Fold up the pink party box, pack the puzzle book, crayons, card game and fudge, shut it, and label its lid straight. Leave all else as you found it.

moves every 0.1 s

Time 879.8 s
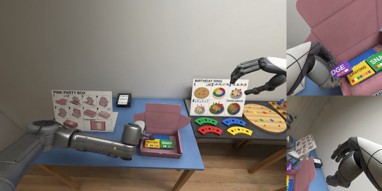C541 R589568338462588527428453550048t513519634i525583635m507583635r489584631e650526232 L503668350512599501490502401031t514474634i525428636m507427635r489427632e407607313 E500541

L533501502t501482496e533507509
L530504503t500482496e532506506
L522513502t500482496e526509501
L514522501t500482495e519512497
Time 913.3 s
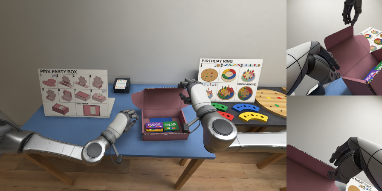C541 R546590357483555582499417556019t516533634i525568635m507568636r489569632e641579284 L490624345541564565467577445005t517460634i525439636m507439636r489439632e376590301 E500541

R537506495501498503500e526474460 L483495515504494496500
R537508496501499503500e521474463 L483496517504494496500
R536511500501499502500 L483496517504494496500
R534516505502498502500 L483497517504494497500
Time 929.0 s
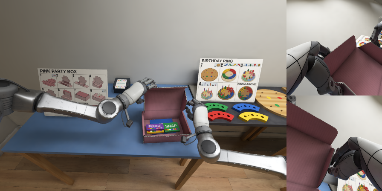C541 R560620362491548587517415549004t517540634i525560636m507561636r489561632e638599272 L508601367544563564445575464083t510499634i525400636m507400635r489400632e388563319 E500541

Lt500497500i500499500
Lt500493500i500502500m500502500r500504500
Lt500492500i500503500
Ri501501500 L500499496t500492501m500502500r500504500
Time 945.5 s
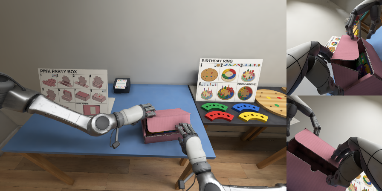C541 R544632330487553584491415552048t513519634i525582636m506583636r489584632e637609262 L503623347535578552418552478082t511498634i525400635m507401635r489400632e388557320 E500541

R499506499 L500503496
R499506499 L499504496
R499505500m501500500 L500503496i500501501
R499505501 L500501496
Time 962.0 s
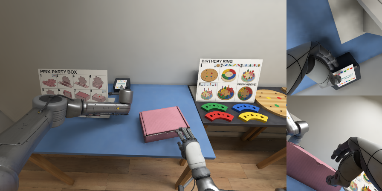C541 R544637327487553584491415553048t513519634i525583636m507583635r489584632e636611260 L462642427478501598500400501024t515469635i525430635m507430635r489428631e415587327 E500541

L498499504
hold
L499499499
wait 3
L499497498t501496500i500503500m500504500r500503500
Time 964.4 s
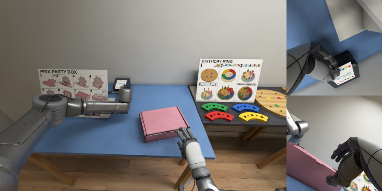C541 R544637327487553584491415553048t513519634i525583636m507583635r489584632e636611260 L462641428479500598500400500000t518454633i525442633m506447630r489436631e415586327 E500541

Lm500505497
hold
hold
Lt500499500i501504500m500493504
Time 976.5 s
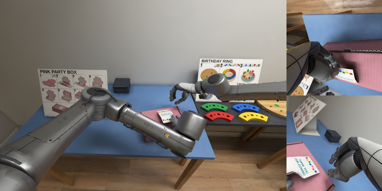C541 R546623376470595502434478572013t516536634i525565635m507565636r489565632e632545301 L538629347469542585435425514000t519449631i526440635m508441635r489436631e456582331 E500541

L499502498
L499502498
L498503498
L498503499
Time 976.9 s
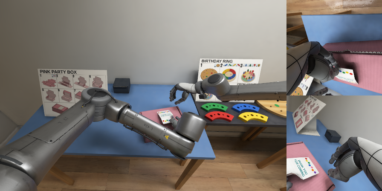C541 R546623376470595502434478572013t516536634i525565635m507565636r489565632e632545301 L538630347469542585435425514000t519449631i526440635m508441635r489436631e456583330 E500541

L499503499
L499503498
L500503498
L500502498
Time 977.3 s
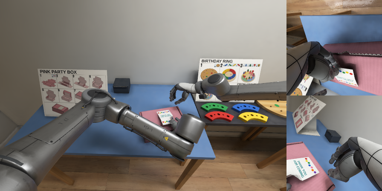C541 R546623376470595502434478572013t516536634i525565635m507565636r489565632e632545301 L538632346469542585435425514000t519449631i526440635m508441635r489436631e456584330 E500541

L499502498
hold
hold
hold
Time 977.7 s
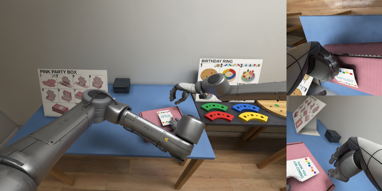C541 R546623376470595502434478572013t516536634i525565635m507565636r489565632e632545301 L538633346469542585435425514000t519449631i526440635m508441635r489436631e456584330 E500541

R493501496501500501500
R487504494502501502500
R483506494503501503500
R480506493503501503500
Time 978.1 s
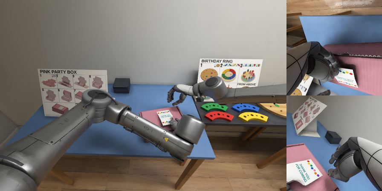C541 R541625375467594505435474572013t516536634i525565635m507565636r489565632e632549301 L538633346469542585435425514000t519449631i526440635m508441635r489436631e456584330 E500541

R480506493504501503500
R480505493504501504500
R481509492503501503500
R483511493502501502500 L500499499
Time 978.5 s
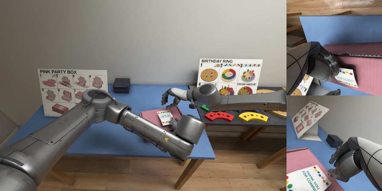C541 R533628373463593510438468571013t516536634i525565635m507565636r489565632e631556302 L538633346469542585435425514000t519449631i526440635m508441635r489436631e456584330 E500541

R486512494
R490511496501500501500
R495507498
hold
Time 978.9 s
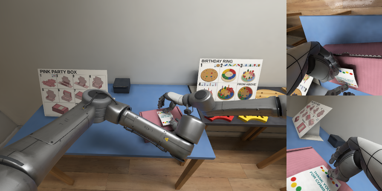C541 R529633371462592511439466571013t516536634i525565635m507565636r489565632e630562303 L538633346469542585435425514000t519449631i526440635m508441635r489436631e457584330 E500541

hold
hold
R499499499
R499500499
R499501499
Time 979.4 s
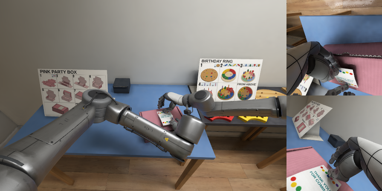C541 R529634371462592511439466571013t516536634i525565635m507565636r489565632e630562303 L538633346469542585435425514000t519449631i526440635m508441635r489436631e457584330 E500541

R499502500
hold
R499501499
R500501499
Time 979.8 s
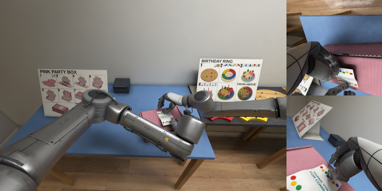C541 R529635371462592511439466571013t516536634i525565635m507565636r489565632e630564303 L538633346469542585435425514000t519449631i526440635m508441635r489436631e457584330 E500541

R500501499
R500502499
R499502499
R499499499 L499499499
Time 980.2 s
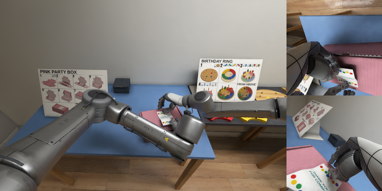C541 R529635372462592511439466571011t516537634i525565635m507565636r489565632e630564303 L538633346469542585435425514000t519449631i526440635m508441635r489436631e457584330 E500541

hold
Rt500498501
hold
Rt500498501
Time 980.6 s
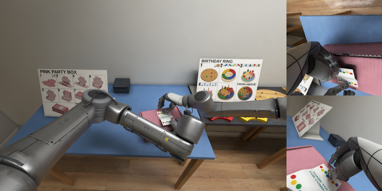C541 R529635372462592511439466571012t516537634i525565635m507565636r489565632e630564303 L538633346469542585435425514000t519449631i526440635m508441635r489436631e457584330 E500541

Rt500497501
Lt499504502i498506498m499501500
L499498499t500502501i499503499
L499497499t500499500i500499500m501500500
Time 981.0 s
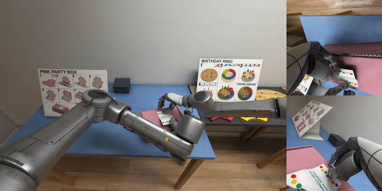C541 R529635372462592511439466571012t516537635i525565635m507565636r489565632e630564303 L538633346469542585435425514000t518452633i526441635m507441635r489436631e457584330 E500541

Rt499496500 L499496499t500498499m501499500r500499500
Li501498500m501498500
L499498498t500500499i500498500r500498500
L500498496t500501499i500497500m500498499r500497500
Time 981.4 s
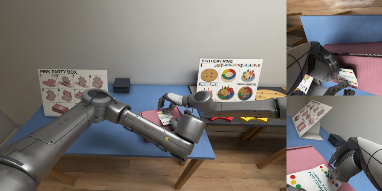C541 R529635372462592511439466571013t516536634i525565635m507565636r489565632e630564303 L538632346469542585435425514000t518451632i526438635m508439635r489435631e457584330 E500541

L500499494t499507500i500494500m500495500r500495500
L500500492t498510502i499495500m499494500r500497500
L501499490t498510502i499496500m499496500
L502498488t499507502i498498500m499499500r500501500
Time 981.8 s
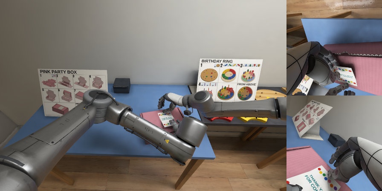C541 R529635371462592511439466571014t516535634i525565635m507565636r489565632e630564303 L539632343469542585435425513013t517461633i526431635m507433635r489431631e457584330 E500541

L502497486t499504501r500502500
L501497485
Rt500499501 L500494484t500502500i499501499
L499491484i499502499
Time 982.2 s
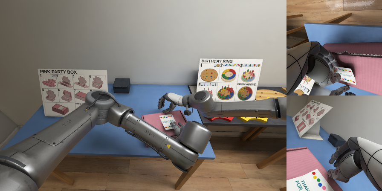C541 R529635371462592511439466571014t516535635i525565635m507565636r489565632e630564303 L539630337469542585435425514017t516464634i524430635m507433635r489433631e460585329 E500541

L497489486i500503499e503491502
Rt500501500 L494489489i500503500e502481506
Rt500502499 L494491493e500482506
Li500502500
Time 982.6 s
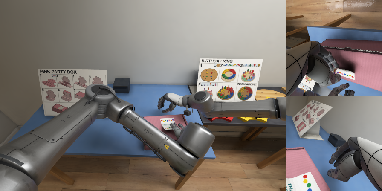C541 R529635372462592511439466571013t516535634i525565635m507565636r489565632e630564303 L538626334470542585435425514016t516465634i524433635m507433635r489433631e460579331 E500541

Li501502500
hold
L499499499
hold
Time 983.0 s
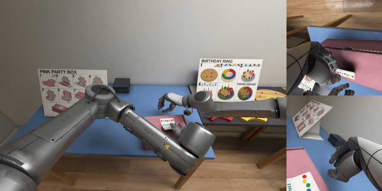C541 R529635372462592511439466571013t516536634i525565635m507565636r489565632e630564303 L538626334469542585435425514016t516465634i525434635m507433635r489433631e460579331 E500541

hold
R499494495 L499501499
R499489491 L499503498
R500489487499500499500 L499504497
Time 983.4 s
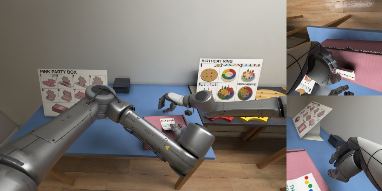C541 R529632369462592511439466571013t516536634i525565635m507565636r489565632e630562303 L538628333469542585435425514015t516465634i525434635m507433635r489433631e461580331 E500541

R501493485498499498500 L499503497
R503497484498499497500 L499503498
R503500483498499497500 L499503498i500499500
R504501482497499497500 L499503497
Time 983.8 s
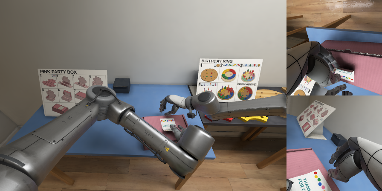C541 R531632362465593508437471572013t516536634i525565635m507565636r489565632e632555302 L538629333469542585435425514016t516465634i525434635m507433635r489433631e461581330 E500541

R504501482497499497500 L499504496
R504501483497499497500 L499504497
R504501485497499497500 L499503497
R502503489497499498500 L499502498
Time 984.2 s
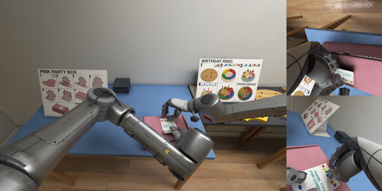C541 R533633356469595504435476572013t516536634i525565635m507565636r489565632e632549301 L538631332469542585435425514016t516465634i525433635m507433635r489433631e461582330 E500541

R501506492498499498500 L499501498
R500504495
L499500498
hold
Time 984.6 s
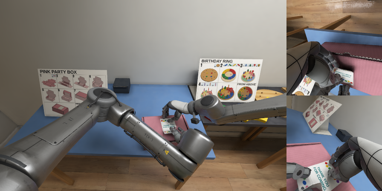C541 R534635354470595502434478572013t516536634i525565635m507565636r489565632e632549301 L538632332469542585435425514016t516465634i525433635m507433635r489433631e461582330 E500541

Li500501500
hold
hold
R499500499
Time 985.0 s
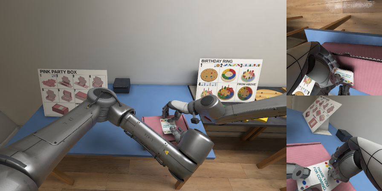C541 R534635354470595502434478572013t516536634i525565635m507565636r489565632e632548301 L538632332469542585435425514016t516465634i525433636m507433635r489433631e461582330 E500541

hold
R499501499 Li499500500
hold
R499501499
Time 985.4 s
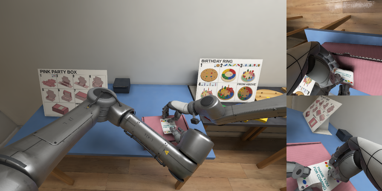C541 R534635354470595502434478572013t516536634i525565635m507565636r489565632e632549301 L538632332469542585435425514016t516465634i524433636m507433635r489433631e461582330 E500541

R499501499
R499501499
R499502499 Li501500500
R499503499
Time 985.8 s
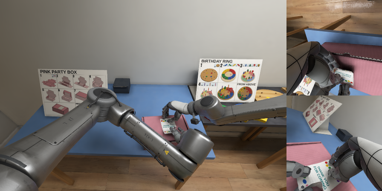C541 R534636354470595502434478572012t516537634i525565635m507565636r489565632e632549301 L538632332469542585435425514016t516465634i525433636m507433635r489433631e461582330 E500541

Rt500499501
R498504499
R498505500
R499499500t499497501
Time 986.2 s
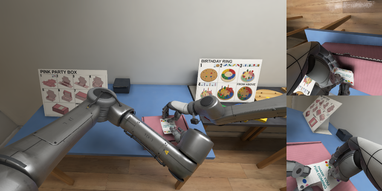C541 R534636354470596502434478572011t517538634i525565635m507565636r489565632e632549302 L538632332469542585435425514016t516465634i525433636m507433635r489433631e461582330 E500541

R498499500
R498500499
Li500501499
hold
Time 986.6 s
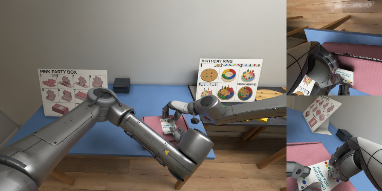C541 R534635354470595502434478572012t516536634i525565635m507565636r489565632e632549301 L538632332469542585435425514016t516465634i525432635m507433635r489433631e461582330 E500541

hold
R498502499
R498503499t500497501
R498505499
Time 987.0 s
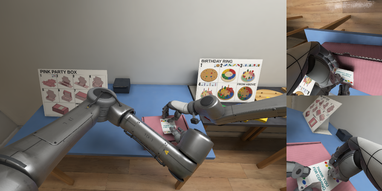C541 R534635354470595502434478572012t516536634i525565635m507565636r489565632e632549302 L538632332469542585435425513016t516465634i525432635m507433635r489433631e461582330 E500541

R498506499 Li499502500
Li499503500
hold
Li500501500
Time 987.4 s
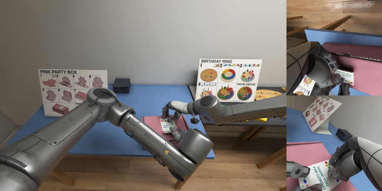C541 R534636355471596502434478572012t516537634i525565635m507565636r489565632e632549302 L538632332469542585435425514015t516465634i524435635m507433635r489433631e461582330 E500541

Li500499500
hold
Rt499496501 L499499498
Rt499495500 L499499497
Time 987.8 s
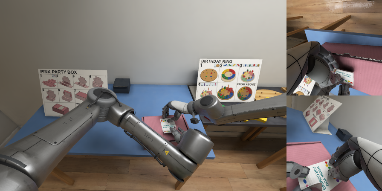C541 R534635355471596502434478572012t516537634i525565635m507565636r489565632e632549302 L538632332469542585435425514015t516465634i524434635m507433635r489433631e461582330 E500541

L499500496
L499500496
L499499496
Rt499495502 L499499497
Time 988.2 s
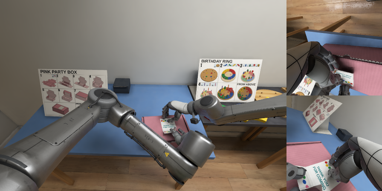C541 R534636355471596502434478572013t516536633i525565635m507565636r489565632e632549302 L538632330469542585435425514016t516465634i524434635m507433635r489433631e462583330 E500541

L500500497
L500500496
L500500496
Rt499495502 L500499496
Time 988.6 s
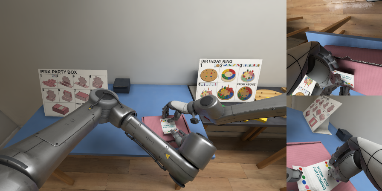C541 R534636355471596502434478572012t516536634i525565635m507565636r489565632e632549302 L538632329469542585435425514015t516465634i524434635m507433635r489433631e463583330 E500541

L499499496
L499499496
L499500496
L499500497
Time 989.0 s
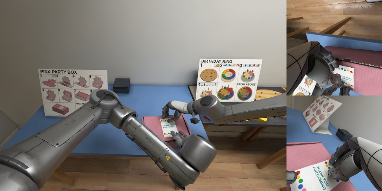C541 R534635355471596502434478572012t516537634i525565635m507565636r489565632e632549302 L538632327469542585435425514015t516465634i524434635m507433635r489433631e463584329 E500541

L499499498
Rt499494501
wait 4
L499500500
Rt499494502
hold
hold
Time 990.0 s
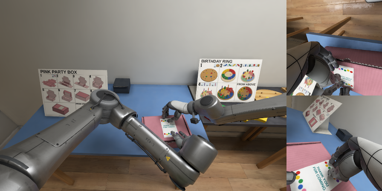C541 R534635355471596502434478572012t516536634i525565635m507565636r489565632e632549302 L538632327469542585435425514015t516465634i524434635m507433635r489433631e464584329 E500541

L497489500502503499500t499505500i500495500m500496500r500495500
Rt499493501 L494478502504506498500t499508500i500492500m500492500r500492500
L486479505502505499500t498510500i500490500m500489500r500489500e486471511
L478484508500502501500t498511500i500489500m500489500r500489500e481467512
